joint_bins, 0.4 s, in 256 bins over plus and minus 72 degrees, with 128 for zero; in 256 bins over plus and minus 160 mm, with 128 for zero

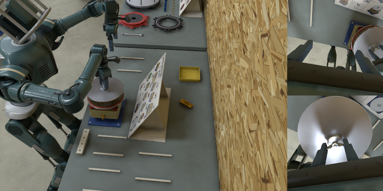R joints 93 19 -81 101 -85 99 -138, 408 -20 1026, 0 0 -100, 66 -75 0, 40. L joints 103 41 -71 98 105 -115 63, 431 185 1148, 0 0 -100, 0 -100 0, 110. Torso joints 388. Base. Camera 743 -1135 2019, -8 72 -68, 99 10 -1

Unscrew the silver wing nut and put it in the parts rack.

128 128 128 128 128 128 128 121 128 128 128 128 128 128 128 255 128 128 128 128
